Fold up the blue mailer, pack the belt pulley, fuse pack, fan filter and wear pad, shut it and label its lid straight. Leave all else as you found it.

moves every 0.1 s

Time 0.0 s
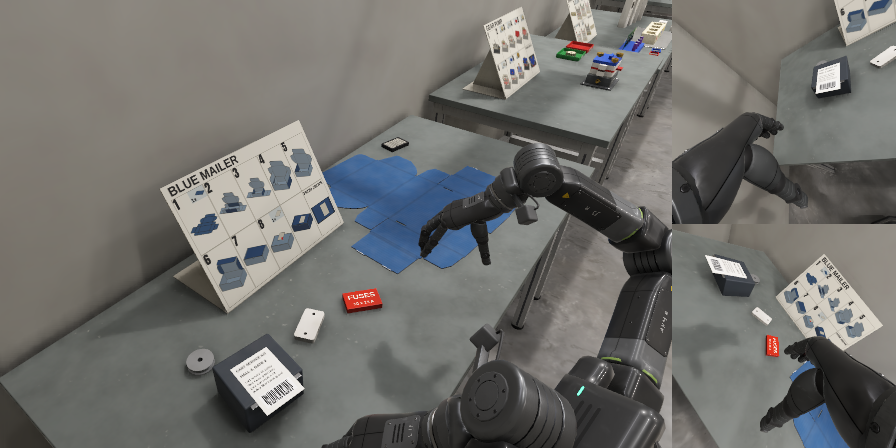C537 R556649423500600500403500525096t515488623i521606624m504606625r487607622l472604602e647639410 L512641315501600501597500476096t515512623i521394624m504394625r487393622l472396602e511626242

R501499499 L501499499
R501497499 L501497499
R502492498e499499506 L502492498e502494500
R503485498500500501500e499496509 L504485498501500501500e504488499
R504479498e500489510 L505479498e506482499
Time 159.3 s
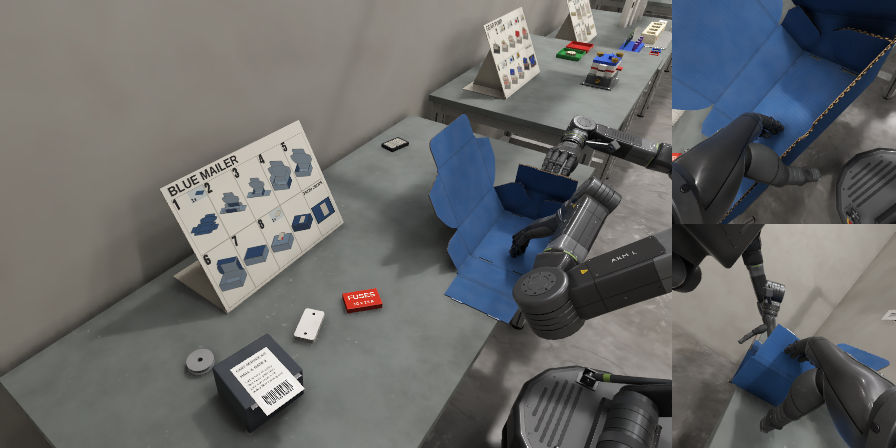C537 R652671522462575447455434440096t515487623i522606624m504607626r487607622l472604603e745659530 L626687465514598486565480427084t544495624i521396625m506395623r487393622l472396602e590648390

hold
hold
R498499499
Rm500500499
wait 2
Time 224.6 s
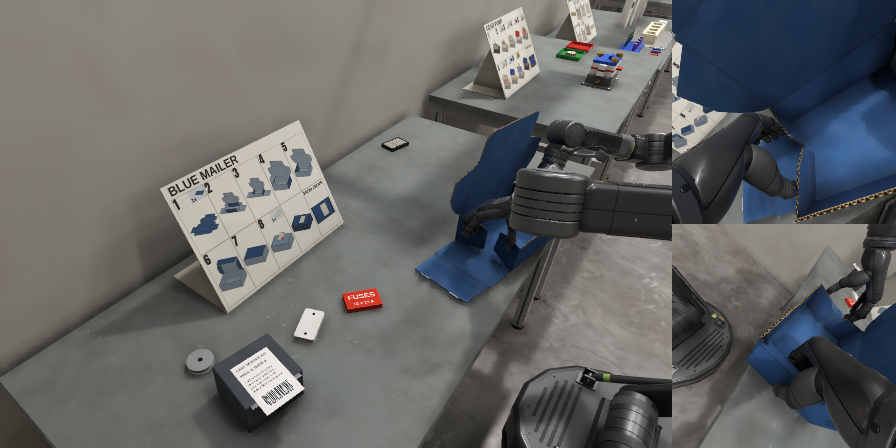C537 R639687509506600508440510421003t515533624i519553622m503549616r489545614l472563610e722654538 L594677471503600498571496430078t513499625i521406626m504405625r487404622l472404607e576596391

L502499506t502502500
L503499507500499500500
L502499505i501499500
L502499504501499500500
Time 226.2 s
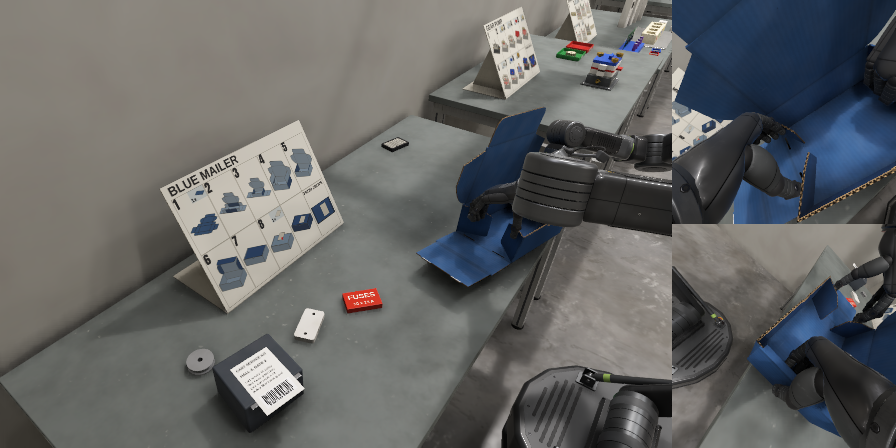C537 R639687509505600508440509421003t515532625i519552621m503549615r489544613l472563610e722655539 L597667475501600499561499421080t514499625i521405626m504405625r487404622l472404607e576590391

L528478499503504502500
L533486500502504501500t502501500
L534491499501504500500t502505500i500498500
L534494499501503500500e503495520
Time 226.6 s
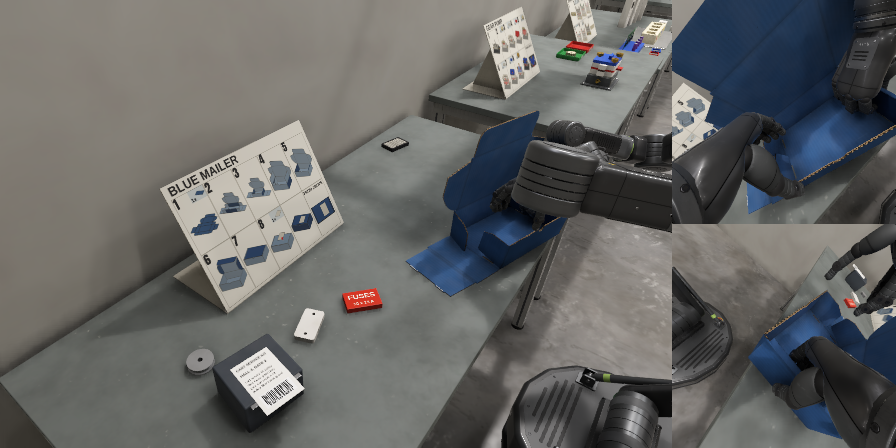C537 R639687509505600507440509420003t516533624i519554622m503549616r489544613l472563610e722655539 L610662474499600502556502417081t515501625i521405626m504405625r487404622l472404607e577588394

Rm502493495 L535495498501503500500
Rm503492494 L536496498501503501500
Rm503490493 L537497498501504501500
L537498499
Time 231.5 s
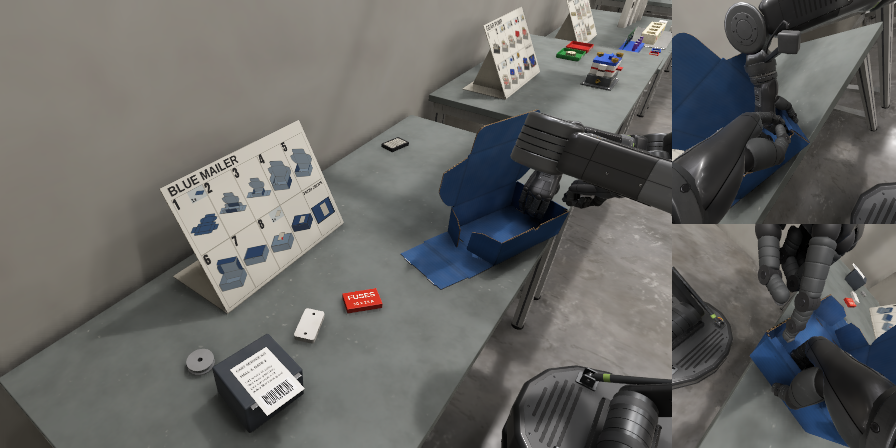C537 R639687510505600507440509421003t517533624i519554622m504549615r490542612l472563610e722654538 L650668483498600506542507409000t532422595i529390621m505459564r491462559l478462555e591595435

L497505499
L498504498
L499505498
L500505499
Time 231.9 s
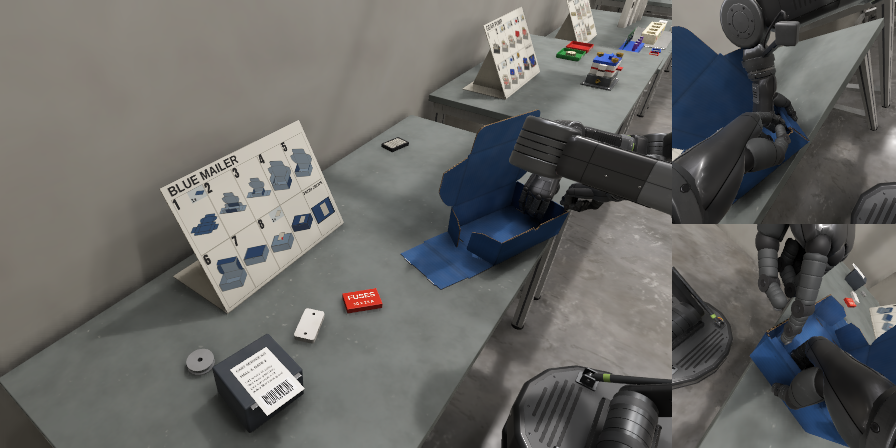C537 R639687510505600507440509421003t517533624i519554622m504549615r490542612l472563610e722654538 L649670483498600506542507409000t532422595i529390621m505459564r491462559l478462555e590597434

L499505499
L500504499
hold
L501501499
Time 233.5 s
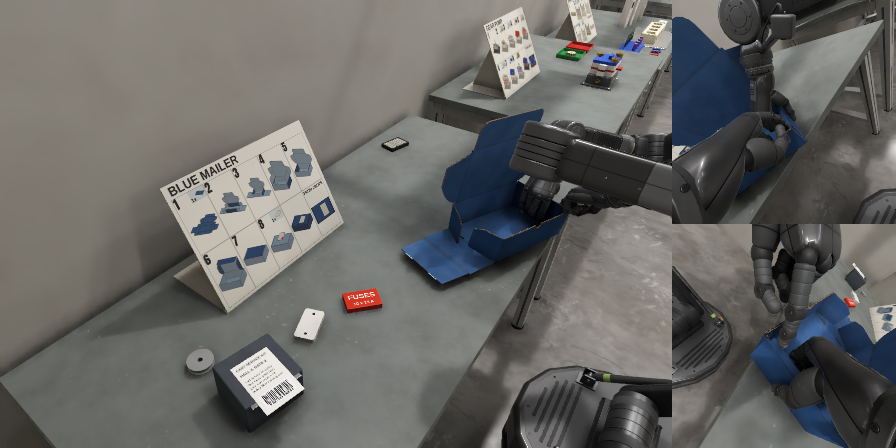C537 R639687510505600508440509421003t517533625i519553622m504548615r490542611l472563610e722654538 L650673483497599510541511409000t532422595i530387620m505459564r491462559l478462555e591599435

L498509499
Li498507502
Li498508503
hold
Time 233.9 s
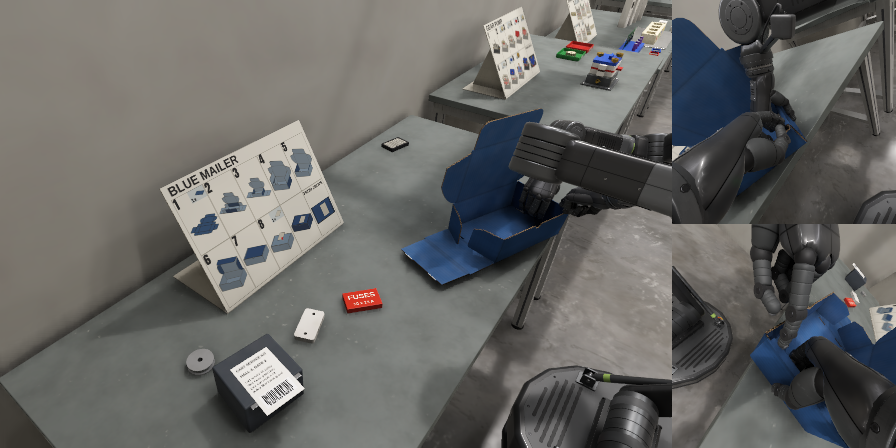C537 R639687510505600508440509421003t517533625i519553622m504548615r490542611l472563610e722654538 L650673483497599511541511410000t532422595i529387620m505459564r491462559l478462555e590600435

hold
Rt499520493i500495498m501494496r500495497 Li498509503
Rt499518494 Li498510504
hold
Rm499492494r500496497 Li498511504
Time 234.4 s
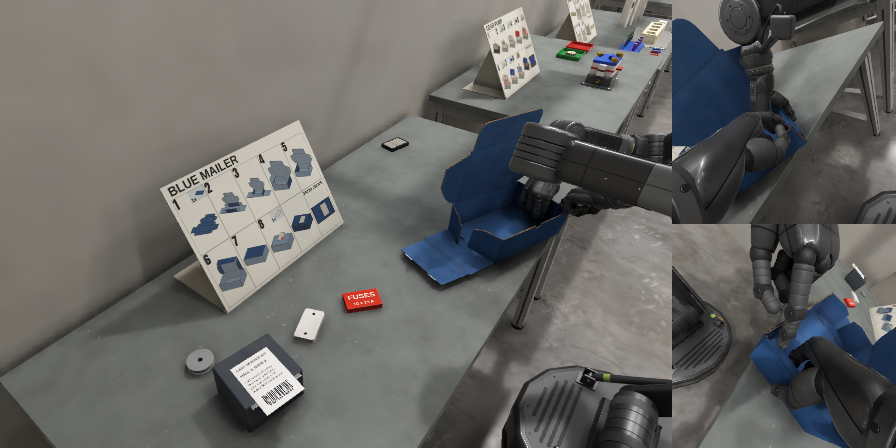C537 R639687509505600508440509421004t518532625i519552622m507549616r490541611l472563610e722654538 L650673483497599512541512410000t532422595i529388620m505459564r491462559l478462555e590600435

hold
Rt499515496i500498499m499493495r500498498
Li498512504
hold
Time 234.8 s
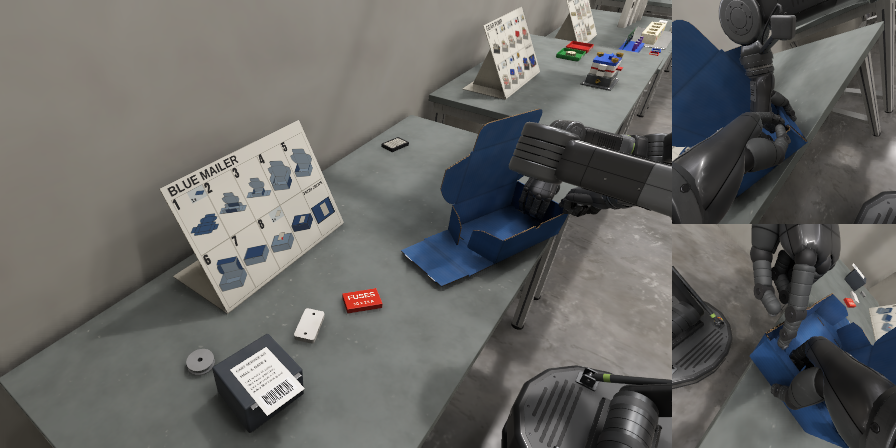C537 R639687509505600508440509421004t517532625i519553622m505549615r490541611l472563610e722654538 L650673483497599512541512410000t532422595i529388621m505459564r491462559l478462555e591600435

Li498512504
Rm499493495 Li499513504
hold
Rt499509498m499495497
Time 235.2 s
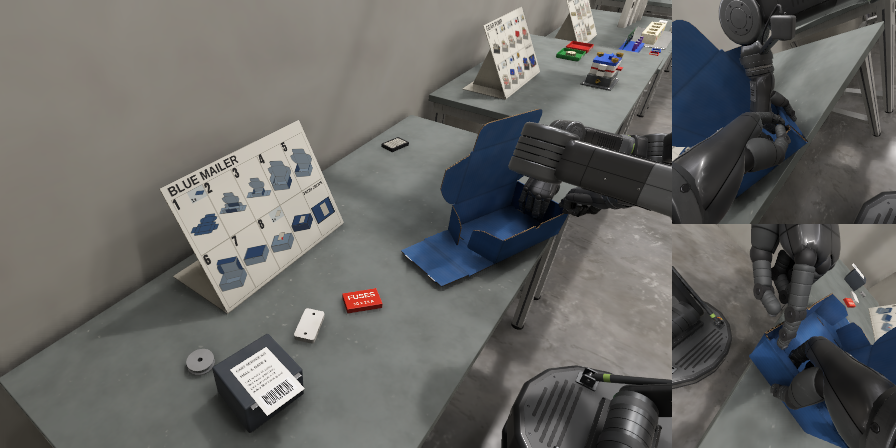C537 R639687509505600508440509421005t518531625i519553622m506549615r490541611l472563610e722654538 L649673483497599512541512410000t532422595i529389621m505459564r491462559l478462555e590600435

Ri500499500r500499499 Li498514504
Li499508503m501500508
Lm501499509
Lm500499509
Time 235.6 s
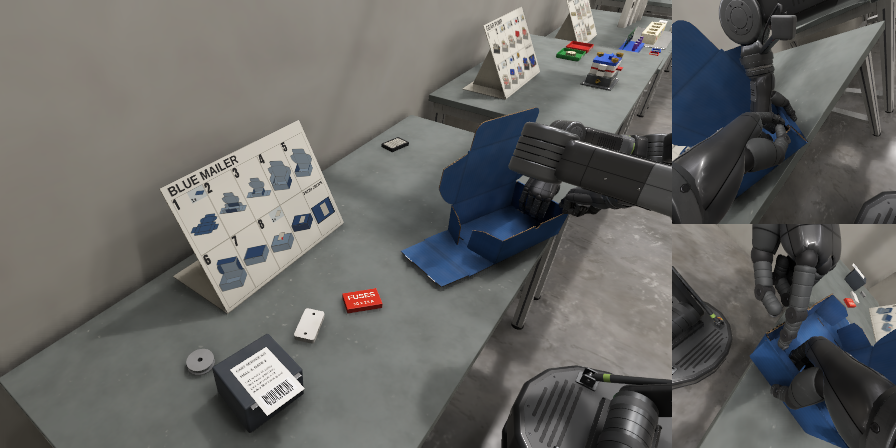C537 R639687509505600508440509421005t517531625i519553622m505548615r490541611l472563610e722654538 L649673483497599511541512410000t532422595i529388621m506460570r491462559l478462555e590600435

L499508499i499509503m499498510
Lm499497510
Li499506502m500496510
Lm500495510
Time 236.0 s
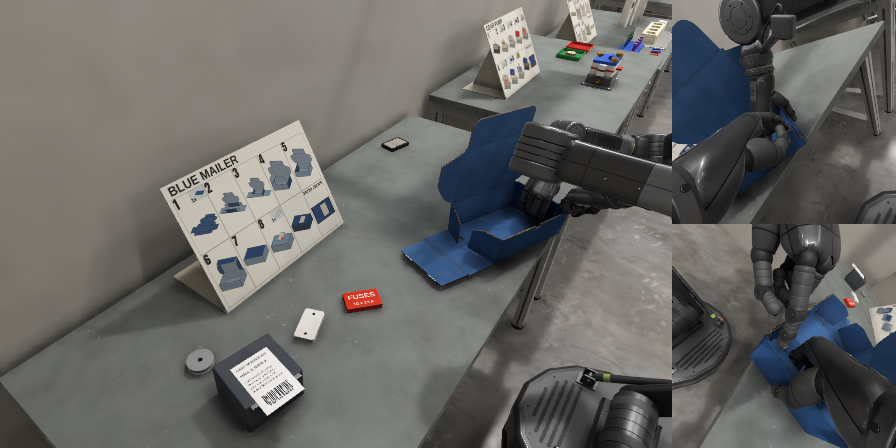C537 R639687509505600508440509421005t517531625i519553622m505548615r490541611l472563610e722654538 L650673483497599511541511410000t532422595i529388621m505456582r491462559l478462555e591600435

Lm500494510
Lm500494510
Lm500493509
Li500505502m499492509
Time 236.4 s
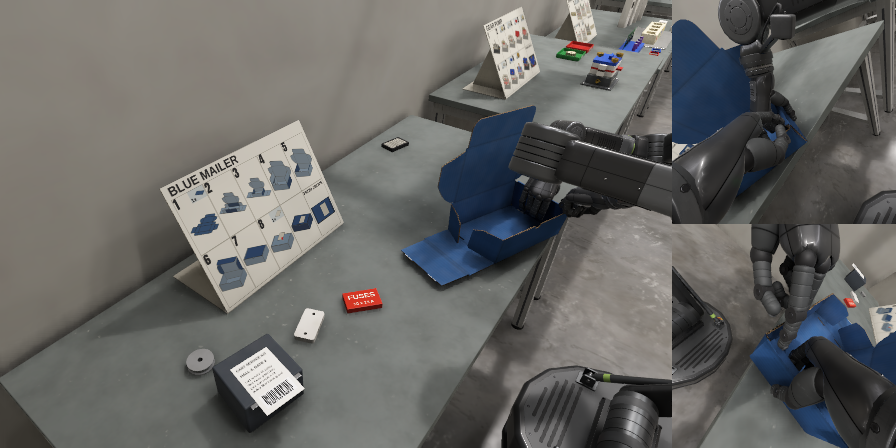C537 R639687509505600508440509421005t517531625i519553622m505548615r490541611l472563610e722654538 L650673483497599511541511410000t532422595i529388620m505449595r491462559l478462555e591600435

Lm499491509
Lm500490508
Rm500497498 Li499505502m500489508
L498510499m500488507
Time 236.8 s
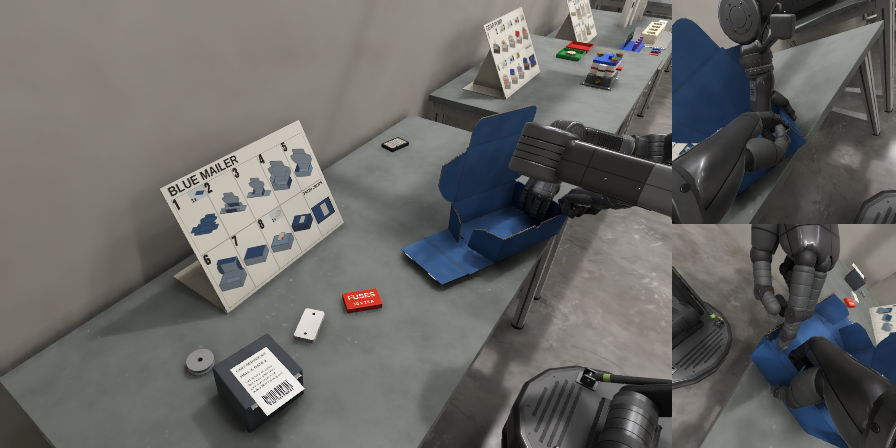C537 R639687509505600508440509421005t517531625i519553622m505548615r490541610l472563610e722654538 L650674483497599511541511410000t532422595i529387620m505437605r491462559l478462555e591600435

L498512500i499504501m500489506
Rr500498498 L498513500m500491505
L497513500m500494505
Lm500496504
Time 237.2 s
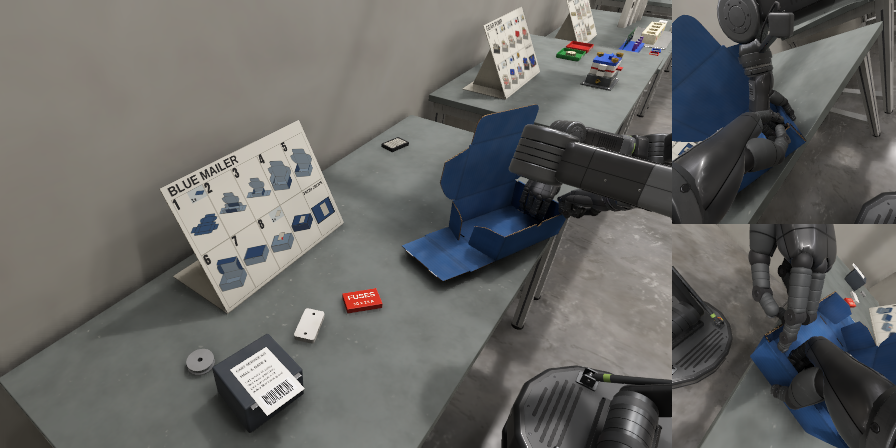C537 R639687509505600508440509421005t517531625i519553622m504548615r490541610l472563610e722654538 L650674483497599512541512410002t532422595i530384618m505425613r491462559l478462555e591601435

L497512499m500496504
L497513500m500496504
L497514500i499505503m500496504
Lm500495504
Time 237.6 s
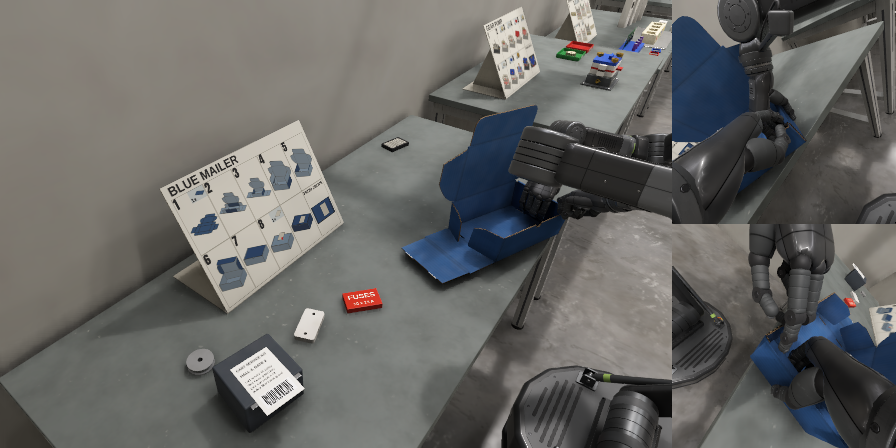C537 R639687509505600508440509421005t517531625i519554622m504548615r490541610l472563610e722654538 L650675483497599513541513410004t532422595i530383618m504423616r491462559l478462555e591602435

Lm500494504
L499514501m501492503
Lm501491503
Li500504502m502491503
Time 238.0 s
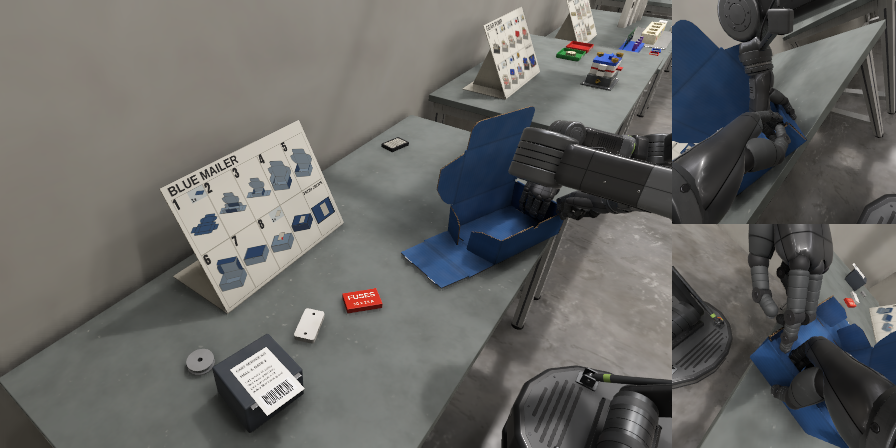C537 R639687509505600508440509421005t517531625i519554622m504548615r490541610l472563610e722654538 L650675483496599513542514410007t532422595i529382617m504419618r491462559l478462555e591602435

Lm503493503
Lm503495503
L498513502m503498503
Lm501500503
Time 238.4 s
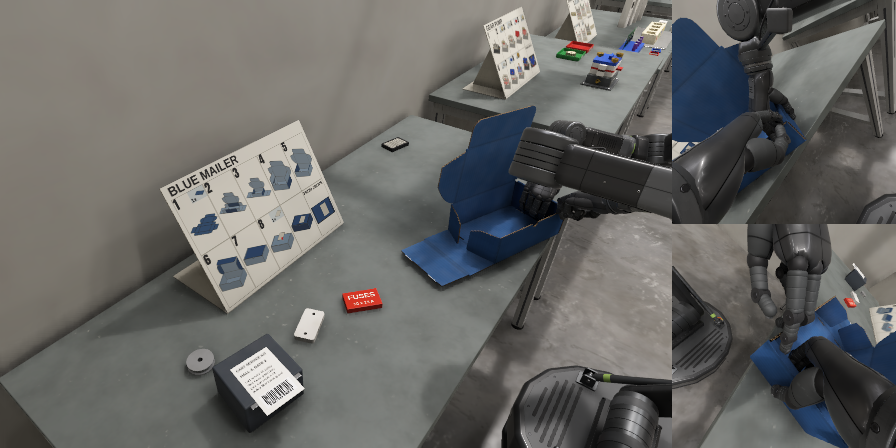C537 R639687509505600508440509421005t517531625i519554622m504548615r490541610l472563610e722654538 L650676483496599513542514410009t532422595i529380617m506416620r491462559l478462555e591602435

Li500504502m499501503
Lm496500503
L499508500i501506503m500544458e498503498
L501499498i502507503m501538428e496506494
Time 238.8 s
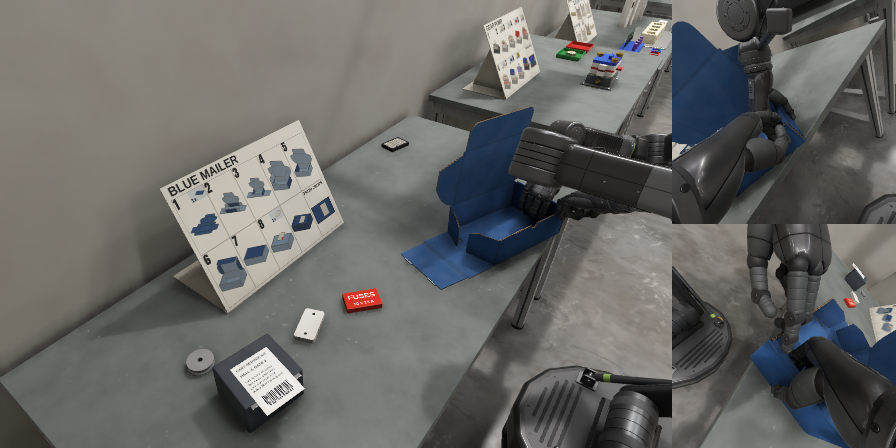C537 R639687509505600508440509421005t517530625i519554622m504548615r490541610l472563610e722654538 L650676483496599513541513410003t532422595i528379616m504430618r491462559l478462555e591603435

L503489495i502509504m502528436e495503493
L505480491495501498500i501511505m500501476e496494495
L506481487i501510504m499501505e497491496
R501500499 L506491483499502499500i500506503e497495496
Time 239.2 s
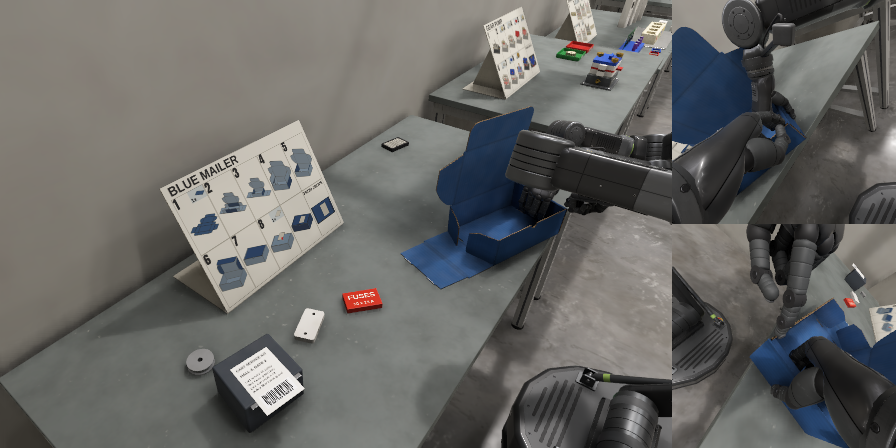C537 R639687509505600507440509421005t517531625i519554622m504548615r490541610l472563610e722655538 L651670480498600508541508409000t532422595i530390621m506460559r490462559l478462555e589602433

L504505479500504499500i499501501
R500500499499499500500 L502519475500505499500
R500499499 L499524476500505500500i499498499m500500501e491530482
R500499500500498500500 L496527478500505500500e490533479
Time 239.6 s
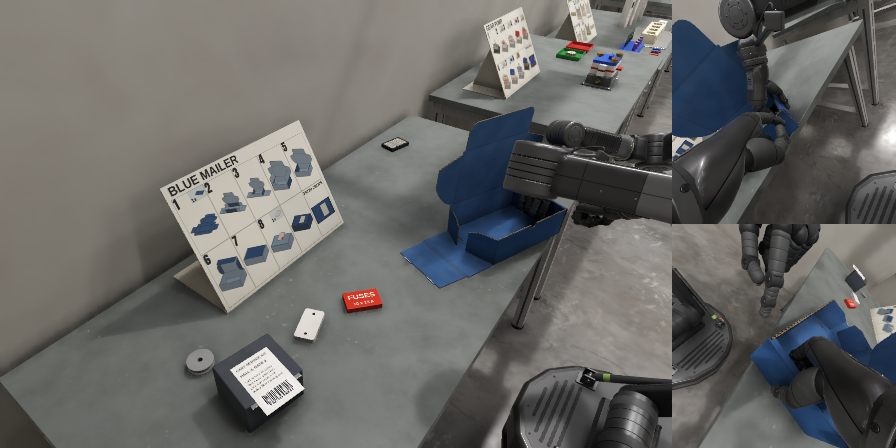C537 R639687509505600507441509420005t517531625i519554622m504548615r490541610l472563610e722654538 L652675471499600508536508407000t532422595i529391622m505460563r491462559l478462555e587608429

R499499501500497500500 L494528482500504500500e492527480
R498499501500497500500 L493529485e494519484
R498499502500496500500 L493529487501501500500e497517485
R499500502500495500500 L493531487501501500500e497521482
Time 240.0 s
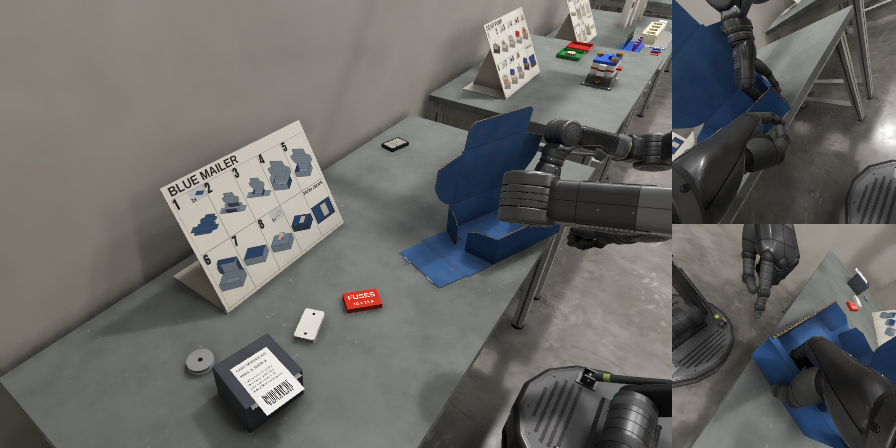C537 R639687510505600507444509417005t517531625i519554623m504548615r490541610l472563610e720654539 L650687465500600508532508406000t532422595i529390621m505460564r491462559l478462555e584617422

R498499503500494500500 L493529487501502500500e496526474
R497499503500494500500 L491527486e495528466
R497499503500494501500 L490525484502501501500e496529459
R497500503500493500500 L489524482504500502500e499532451
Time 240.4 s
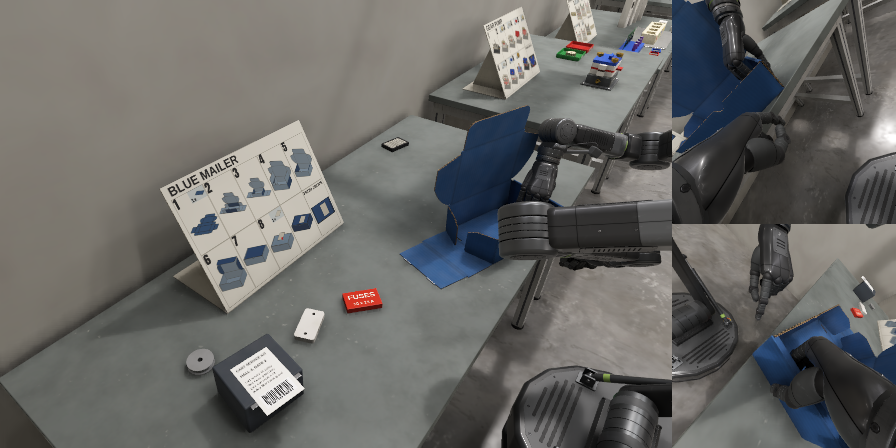C537 R638687512504600507451508413005t518532625i519555623m504548615r490540609l472563610e718653539 L646698460499600510530510405000t532422595i528390621m505460564r491462559l478462555e582628410

R497500504500492500500 L489524479506499502500e502532444
R496499504500492500500 L487525477507498502500e505529438
R495499504500492500500 L485523476507499502500e508522436
R495500504500491500500 L484520476506499502500e510515436
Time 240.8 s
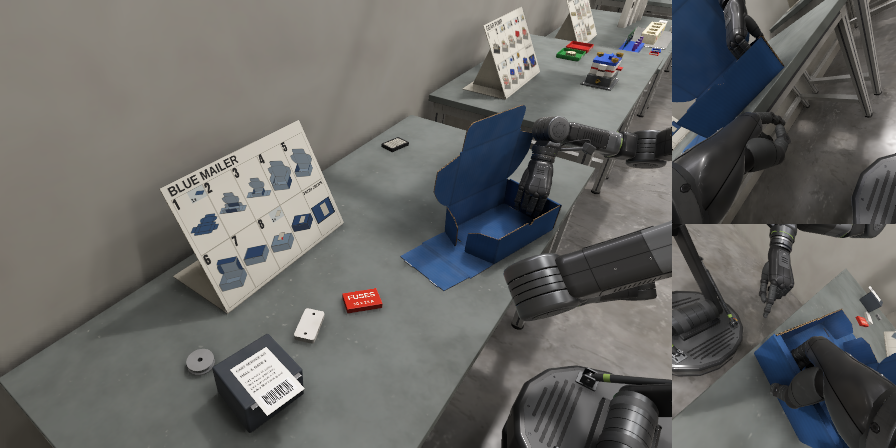C537 R636687513504600507461508408005t519532625i519556623m504548615r490539609l472563610e715652539 L641708452496598518531518407000t532422595i528390621m505460564r491462559l478462555e584639386

R495500504500491500500 L483517476507498502500e512509440
R495499504500491500500t497508498 L484513477507498502500e513504447
R495499504500492500500 L485512477508498503500e515501452
R495499504500492500500 L486510477509497503500e517501455
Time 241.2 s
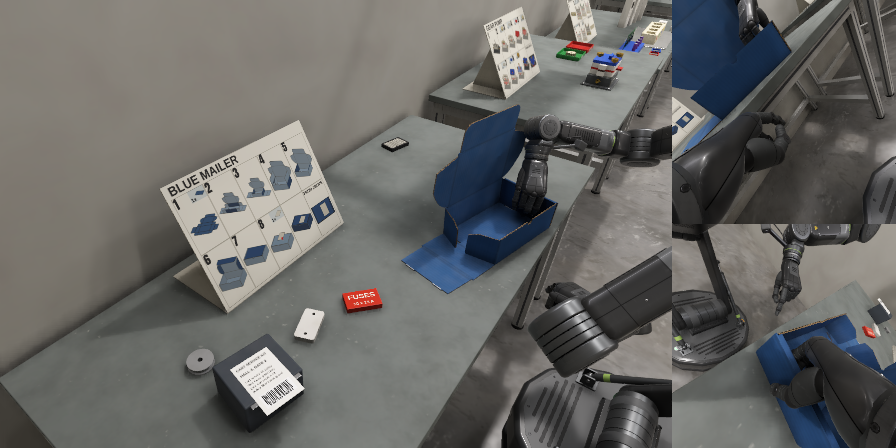C537 R634687515503600508472508404005t519532625i519556623m504547614r490539609l472563610e710651539 L634714443493596527533528410000t532422595i528390621m505460564r491462559l478462555e589641364

R495499504500492500500 L486509477510496504500e517500462
R495500503500492500500 L486509477510495504500e514500471
R495500503500492501500 L486508478511496504500e510499480
R496500503500492500500 L487508479511496504500e508500485
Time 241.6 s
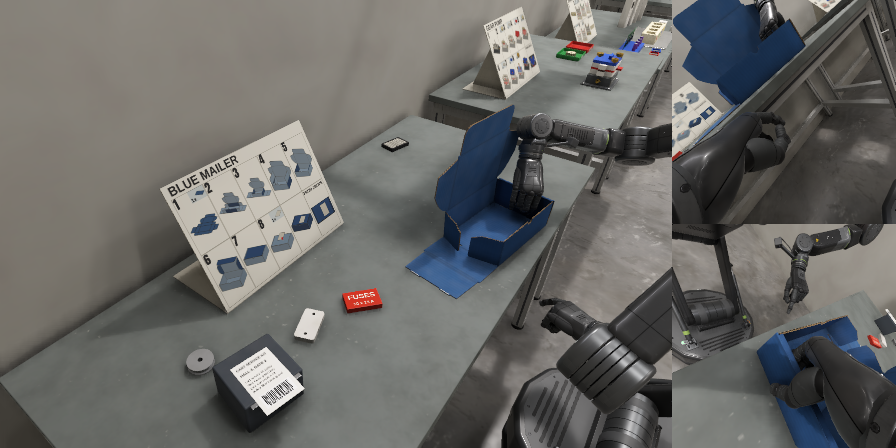C537 R632687516502600508483508402005t520532625i519556623m504547614r490539609l472563610e706650539 L628718434486591539536542416000t532422595i528390621m505460564r491462559l478462555e594641351

R495500503501493500500 L488507480510496505500
R495500503500494500500 L489506482510496505500
R496500502500495500500 L488505483510496505500
R497500502500495500500 L488502485511496505500
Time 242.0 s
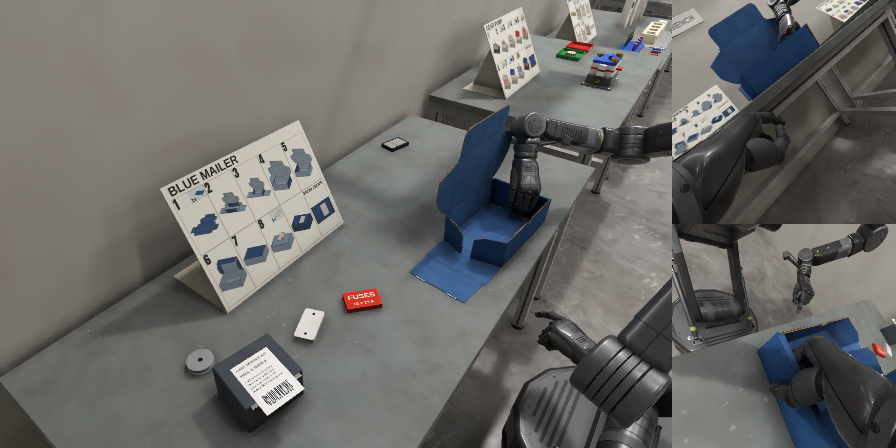C537 R630687517501600508491508401004t520532625i519556623m504547614r490539609l472563610e703649539 L623720427478583551537555425000t532422595i528390621m505460564r491462559l478462555e597642347

R497500501500496500500 L489499486510497505500
R498500501500497500500 L490498487510497505500
R499500501500497500500 L491497488509497505500
R499500501 L494497492507497504500
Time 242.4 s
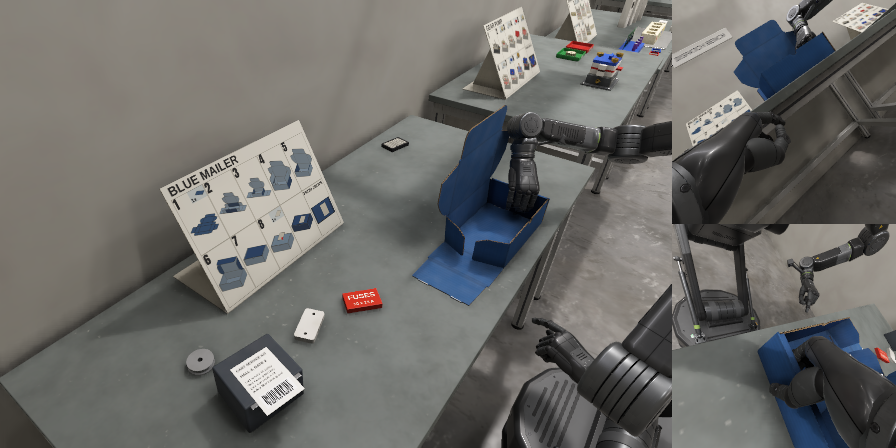C537 R629687518501600509496509400004t520532625i519556623m504546614r490539609l472563610e701648539 L618719422470574561536568436000t532422595i528390621m505460564r491462559l478462555e599643346

L497497496505498503500
L499498499
hold
hold
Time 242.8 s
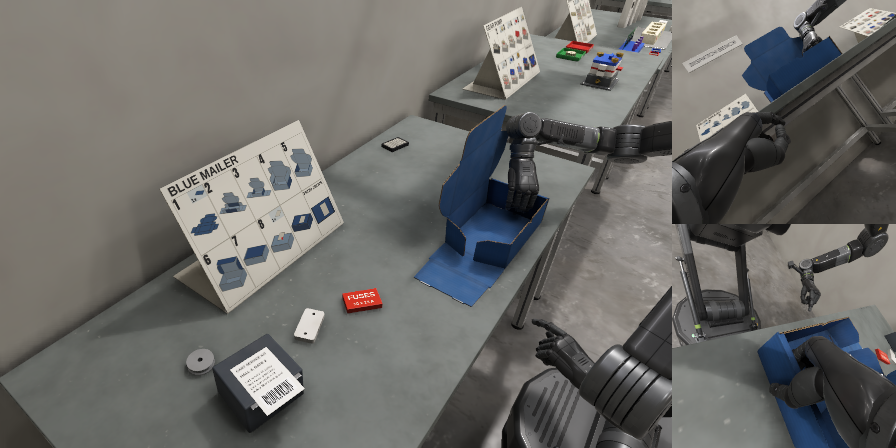C537 R629687518501600508496509400004t520532625i519556623m504547614r490539609l472563610e700648539 L617719421468570564535571439000t532422595i528390621m505460564r491462559l478462555e600644345

hold
hold
hold
L500500501
L500500502
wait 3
Rt499523492i501489495m501492492r500503502
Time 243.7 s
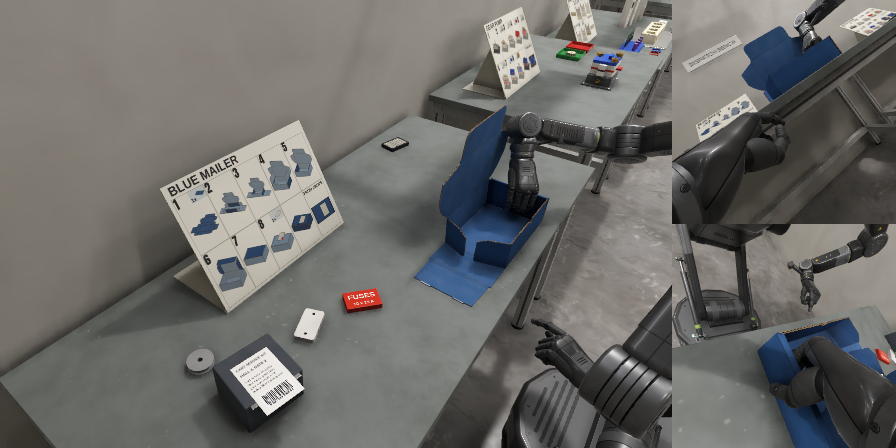C537 R629687518501600509496509400004t520532625i519556623m504547614r490539609l472563610e700648539 L617719421468570564535571439000t532422595i528390621m505460564r491462559l478462555e600644346

Rt499524492m501492493
hold
R501499500t497522492i500490496
hold
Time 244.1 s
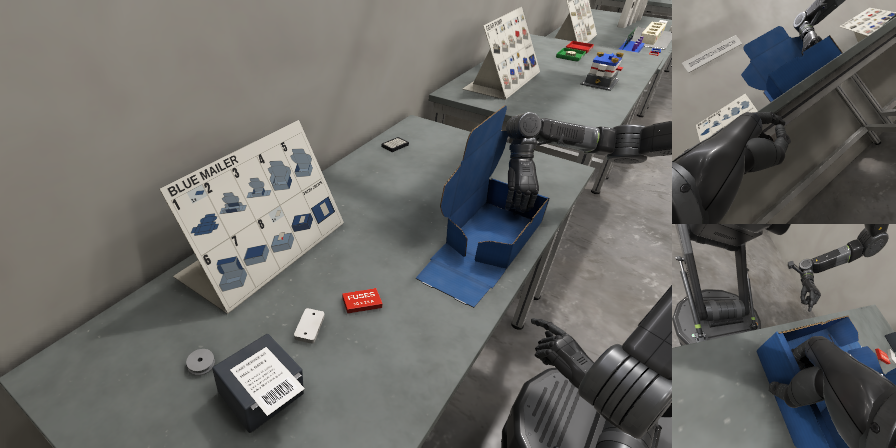C537 R629687518501600509496509400003t521533625i520555623m505546613r490542610l472563610e700648539 L617719421468570564535571439000t532422595i528390621m505460564r491462559l478462555e600644346

Rt496522493
hold
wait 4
R501500501
hold
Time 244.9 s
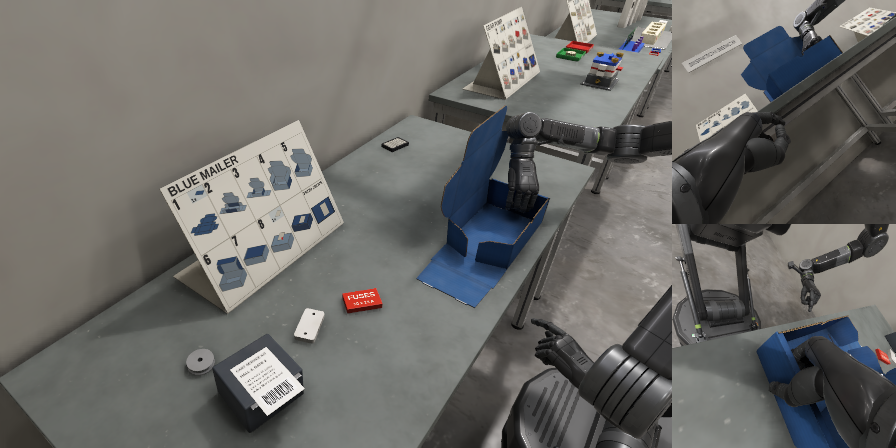C537 R629687518501600509496509400003t521533625i520556623m505546613r490542610l472563610e700648539 L617719421468570564535571439000t532422595i528390621m505460564r491462559l478462555e600644346

hold
Li494491496
Li496488495
Li497489494
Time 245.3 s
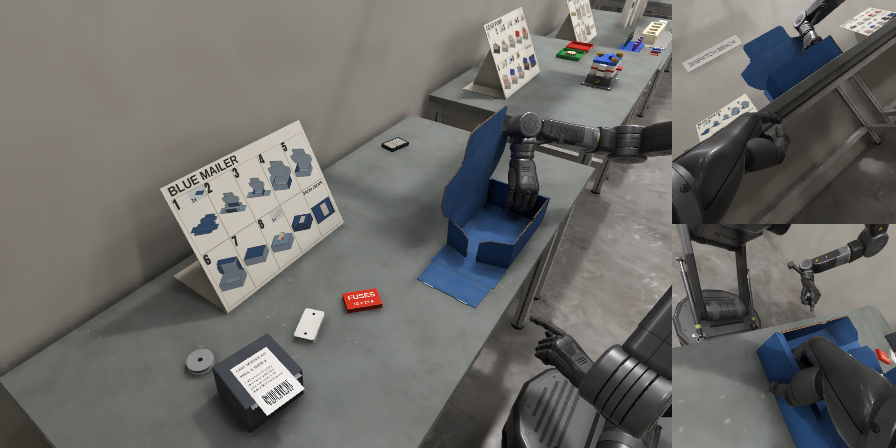C537 R629687518501600509496509400003t521533625i520556623m505546613r490542610l472563610e700648539 L617719421468570564535571439000t532422595i524381617m505460564r491462559l478462555e600644346

Li501490494
Li501492495
Li501490493
Li501493494
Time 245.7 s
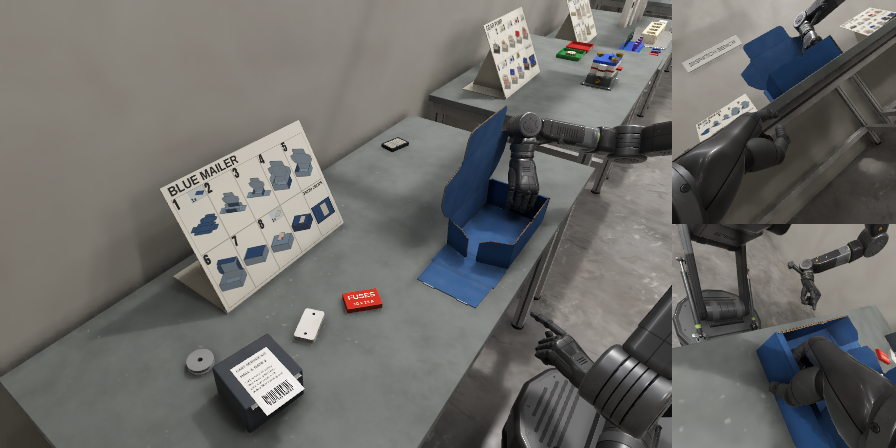C537 R629687518501600509496509400003t521533625i520556623m505546613r490542610l472563610e700648539 L617719421468570564535571439000t532422595i525370610m505460564r491462559l478462555e600644346

Li500494495
Li501493494
Li501493493
hold
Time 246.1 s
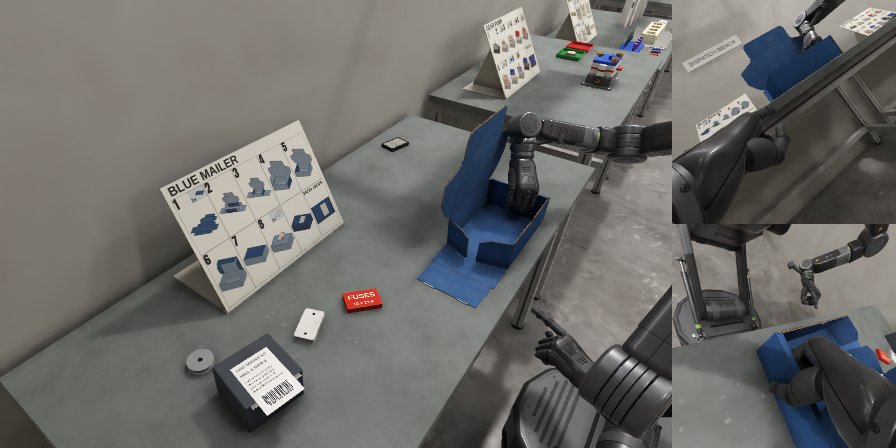C537 R629687518501600509496509400003t521533625i520556623m505546613r490542610l472563610e700648539 L617719421468570564535571439000t532422595i526362603m505460564r491462559l478462555e600644346

Li500495495
Li500495495
Ri500489495m499507505r499506505
Rm499509506 Li500498497
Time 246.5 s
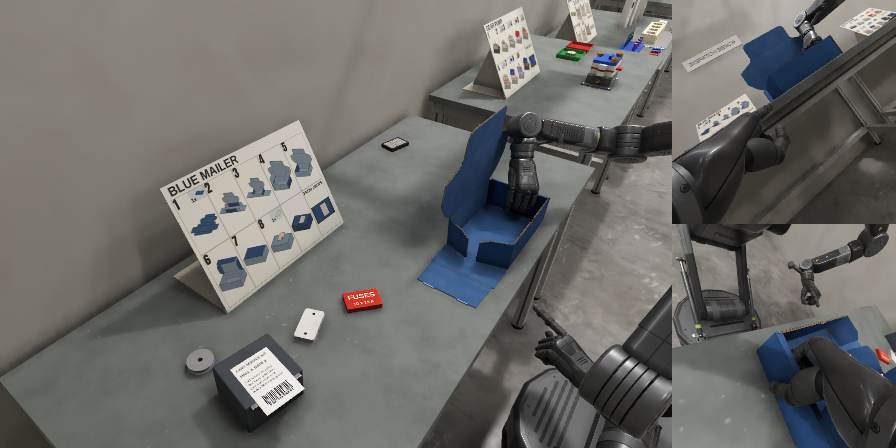C537 R629687518501600509496509400003t521534625i521557623m504548615r489545613l472563610e700648539 L617719421468570564535571439000t532422595i527357597m505460564r491462559l478462555e600644346

Rm499509506 Li500497496
Rt496519493i500487494m500505504r499504503
Rm500500502r499503503
Ri499486494
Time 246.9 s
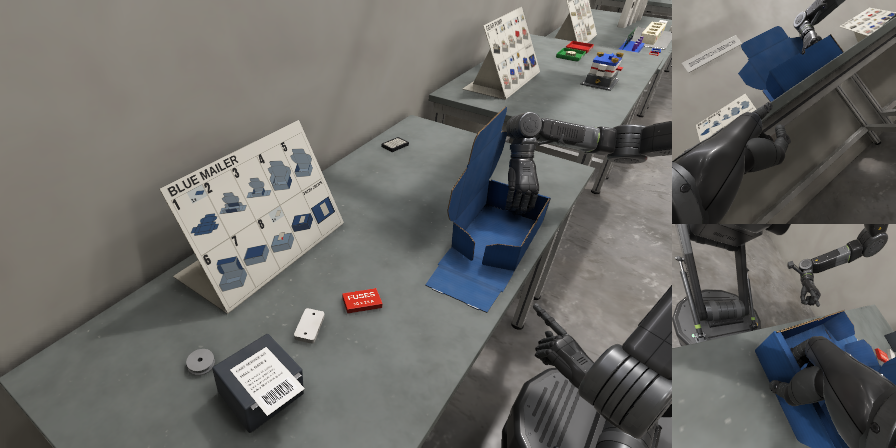C537 R629687518501600508496508400006t521535625i522557623m504555620r488550618l472563610e700648539 L617719421468570564535571439000t532422595i527355595m505460564r491462559l478462555e600644346

Rm500498501r500502503
hold
hold
hold
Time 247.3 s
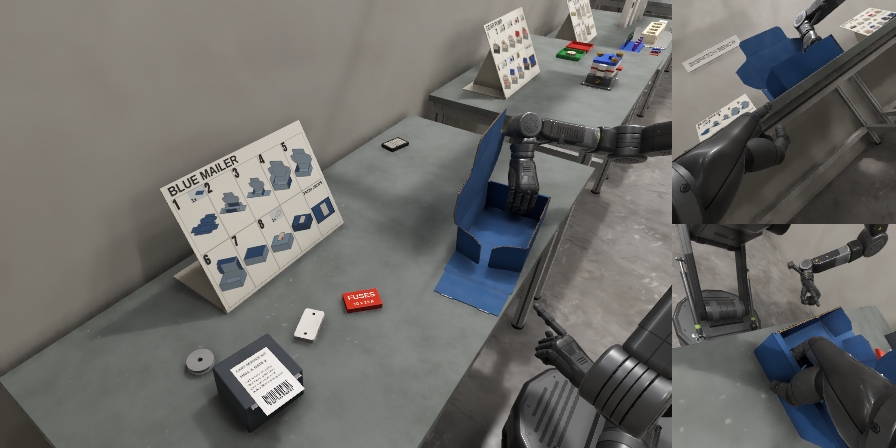C537 R629687518501600508496508400005t520536625i521557623m504553621r488552620l472563610e700648539 L617719421468570564535571439000t532422595i527355595m505460564r491462559l478462555e600644346

R501500500
R503500498
R505500497500499500500
R507500496500498500500
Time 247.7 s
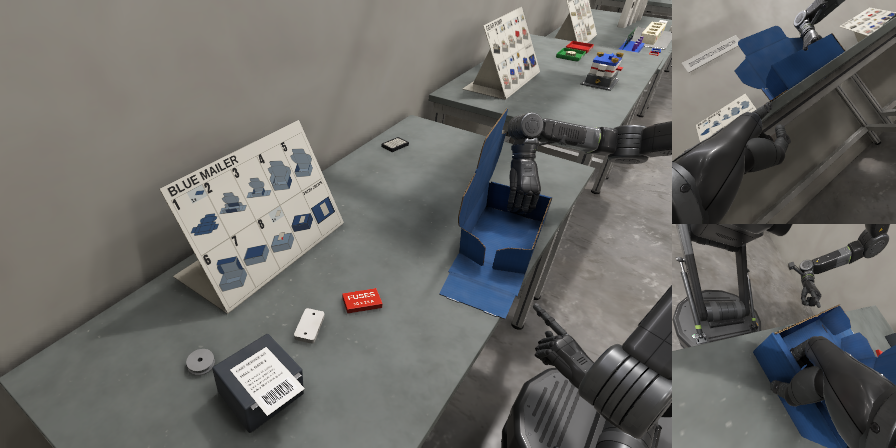C537 R630687517501600509497509400005t520536625i521557623m504553621r488552620l472563610e701648539 L617719421468570564535571439000t532422595i527355595m505460564r491462559l478462555e600644346

R507500496
R507500495
R507500495500499500500
R507500496500498500500
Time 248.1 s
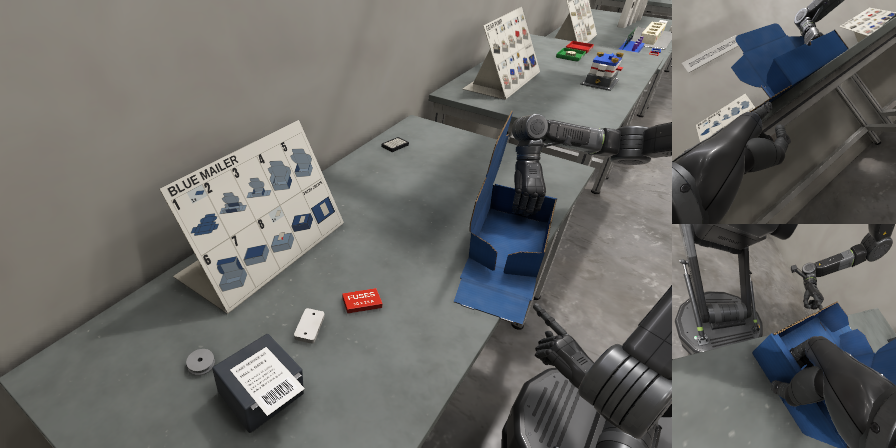C537 R632687515501600509498509400005t519536625i521557623m504553621r488552620l472563610e703649539 L617719421468570564535571439000t532422595i527355595m505460564r491462559l478462555e600644346

R507499496
R507499496
R506499496500499500500
R504499497
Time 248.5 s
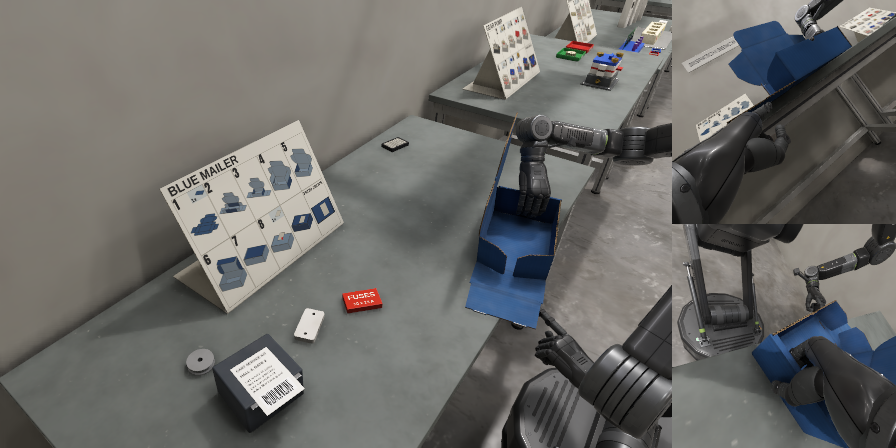C537 R635687513501600509499509400004t519536625i521557623m504553621r488552620l472563610e705650539 L617719421468570564535571439000t532422595i527355595m505460564r491462559l478462555e600644346

hold
hold
hold
Rt499509497i500493497
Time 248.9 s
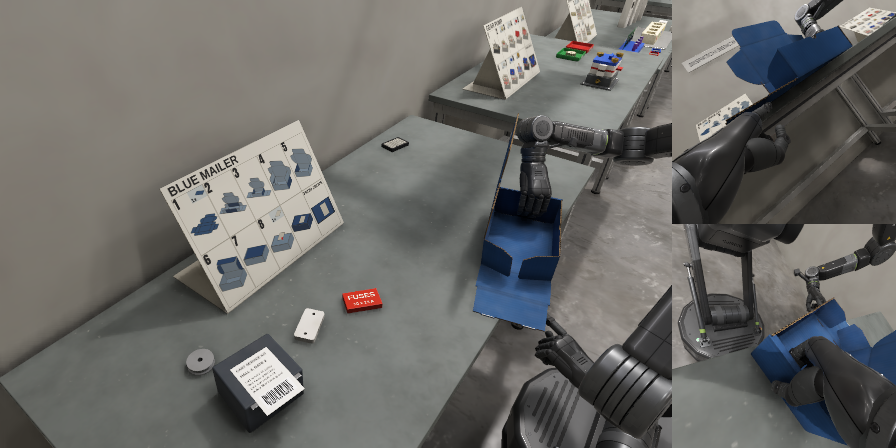C537 R635687513501600509500509400004t519536625i521557623m504553621r488552620l472563610e705650539 L617719421468570564535571439000t532422595i527355595m505460564r491462559l478462555e600644346

Rt501500500i500499500
Rt500499500i500501500m500501500r500501500l500501500
Rt500498500i500502500m500502500r500502500l500502500
Rt500498500i500502500m500503500r500503500l500503500
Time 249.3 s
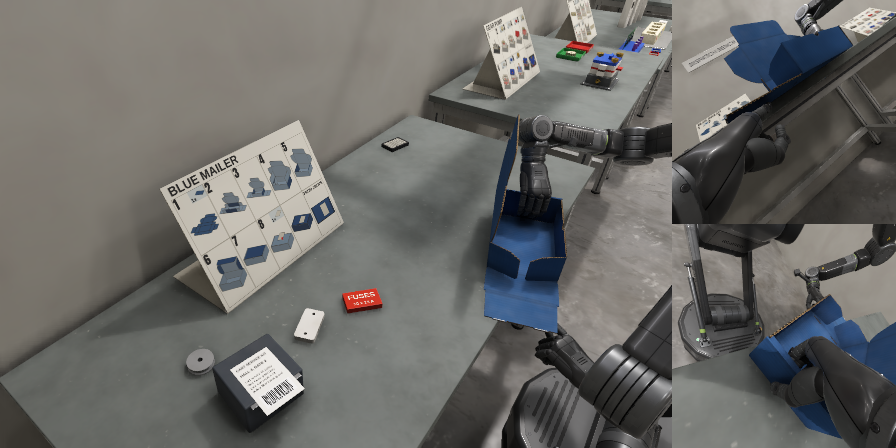C537 R635687513501600509500509400008t519533625i522559623m504555621r488553620l472565610e705650539 L617719421468570564535571439000t532422595i527355595m505460564r491462559l478462555e600644346

Rt500498499i500503500m500504500r500504500l500504500
Rt498490499i500511501m500511502r500510501l500508500
Rt497486499i500518501m500517503r500516501l500511500
Rt497482500i500521502m500521504r500519501l501514499
